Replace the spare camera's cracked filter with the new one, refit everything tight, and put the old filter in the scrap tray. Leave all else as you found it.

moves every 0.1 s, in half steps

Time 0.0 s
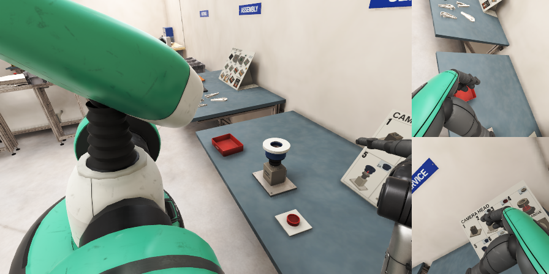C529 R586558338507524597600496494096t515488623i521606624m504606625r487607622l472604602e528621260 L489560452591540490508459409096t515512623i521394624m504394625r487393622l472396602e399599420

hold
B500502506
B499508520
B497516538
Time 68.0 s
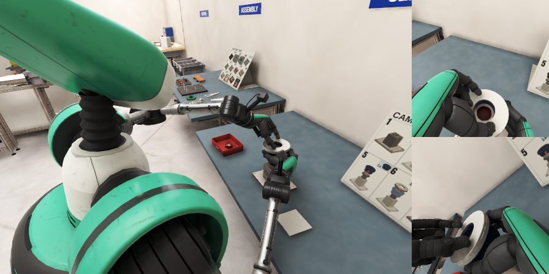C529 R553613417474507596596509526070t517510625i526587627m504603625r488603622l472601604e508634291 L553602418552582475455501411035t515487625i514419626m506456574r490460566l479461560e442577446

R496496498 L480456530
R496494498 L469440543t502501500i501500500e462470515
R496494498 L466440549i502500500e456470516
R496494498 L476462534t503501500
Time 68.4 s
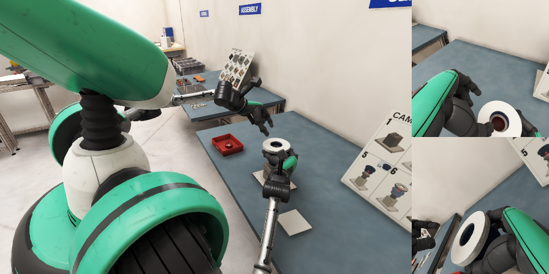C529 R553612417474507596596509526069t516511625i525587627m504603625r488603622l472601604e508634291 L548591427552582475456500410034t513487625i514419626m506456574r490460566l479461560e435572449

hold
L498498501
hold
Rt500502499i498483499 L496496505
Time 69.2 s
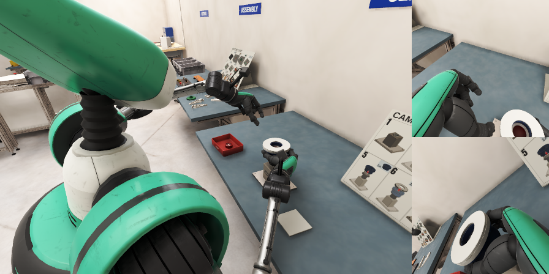C529 R553612417474507596596509526073t516509625i525590626m504603625r487604622l472601604e508634291 L541587438551582475456500410035t515487624i515418626m506456574r490460566l479461560e425571450

R502498480t500498500i500501501m500503500l500502499 L456478571e440486504
R509498463t500493500i499504501l500503498 L460482567e444484502
R518494446t500485500i497509499l500502499 L474486540
R527490434i496509498
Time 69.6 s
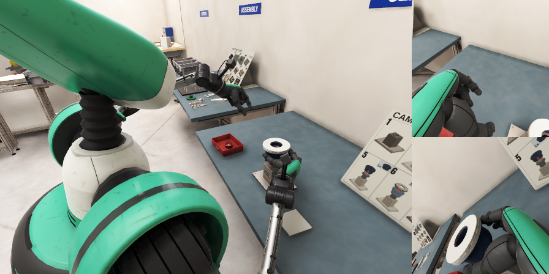C529 R554612412474507596596509525082t516504625i525595627m504606625r487606622l472603603e509633284 L533583451551582475456500410035t515487624i515418626m506456574r490460566l479461560e415569451

R542482428i497505499
R555478423i499501500l499500500e553460419 L502500499
R564472422t499499500l500498501e560446415
R564472427m500499500e557440422
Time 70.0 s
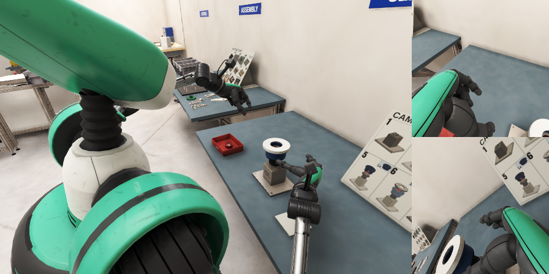C529 R564609396474507596596509525096t516493625i521601626m504606625r487606622l472604602e518626268 L533583451551582475456500410035t515487624i515418626m506456574r490460566l479461560e415569451

R542480453m500498500r500498500l500498501e535458452
Rm500497500r500497500e512482481 L500500500
Rm500496500r500496500l500498501
hold
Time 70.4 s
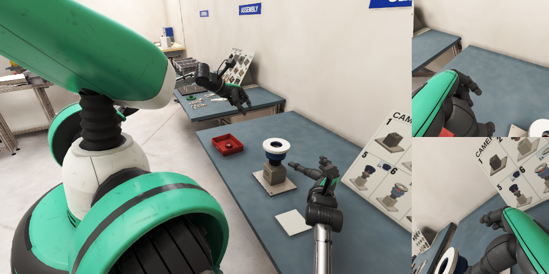C529 R571605388474507596596509526095t515493624i522601626m504604625r488604622l472602604e523620262 L533583451551582475456500410035t515487624i515418626m506456574r490460566l479461560e415568451

R500500500
hold
hold
L502500499
hold
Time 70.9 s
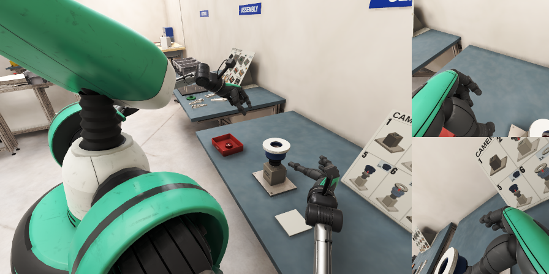C529 R571605388474507596596509526094t515493624i522601626m504602625r488602622l472601604e523620262 L533583451551582475456500410035t515487624i515418626m506456574r490460566l479461560e415568451

hold
hold
hold
hold
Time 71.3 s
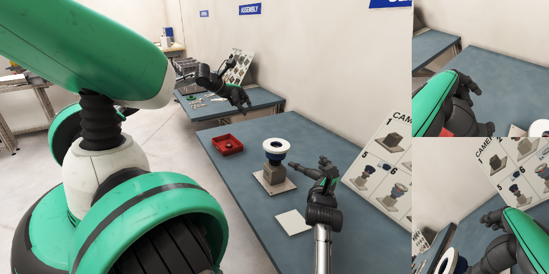C529 R571605389474507596596509526094t515493624i522601626m504602625r488602622l472601604e523620262 L533583451551582475456500410035t515487624i515418626m506456574r490460566l479461560e415568451

hold
hold
hold
hold
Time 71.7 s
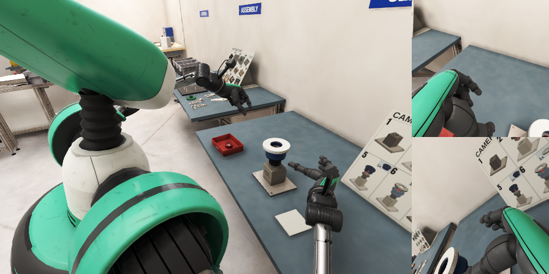C529 R571605389474507596596509526094t515493624i522601626m504602625r488602622l472601604e523620262 L533583451551582475456500410035t515487624i515418626m506456574r490460566l479461560e415568451

done
